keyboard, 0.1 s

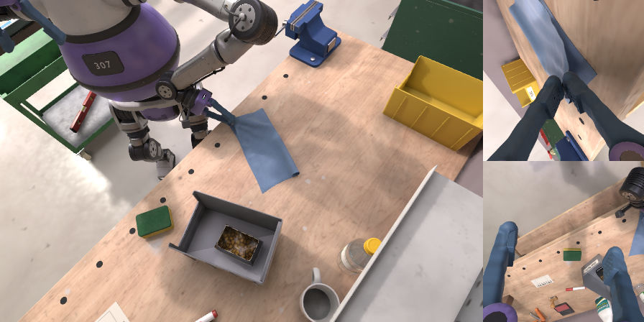R -476 363 492, 0 100 0, 100 0 6, 100. L -122 741 531, 81 51 -31, -47 86 18, 2. Camera 783, -10 89 45, 99 11 0

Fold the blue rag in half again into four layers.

L> a2 f2 w1 z3
